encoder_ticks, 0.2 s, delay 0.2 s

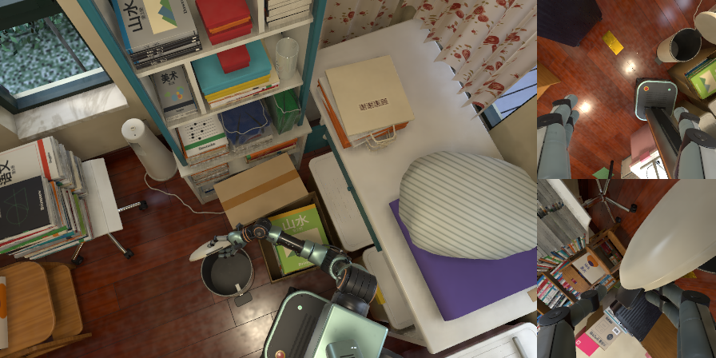R joints 4 14 89 -116 53 -27, 584 -184 598, 63 61 -49, -68 12 -72, 51, tips 0 -35 145, 12 32 147, -12 34 146. L joints 19 145 126 -33 79 -70, 314 327 1020, 0 0 -100, 0 -100 0, 126, tips 0 75 145, 12 -74 147, -12 -74 147. Torso joints 484. Camera 302 -88 2309, 12 -26 -96, -91 -41 0
2090,2212,3063,728,2653,1743,51,0,-35,145,12,32,147,-12,34,146,2265,3703,3486,1672,2942,1252,126,0,75,145,12,-74,147,-12,-74,147,484

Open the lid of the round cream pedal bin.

2130,2234,3027,733,2640,1785,51,0,-35,145,12,33,147,-12,33,147,2266,3703,3487,1672,2943,1252,126,0,75,145,12,-74,147,-12,-74,147,485
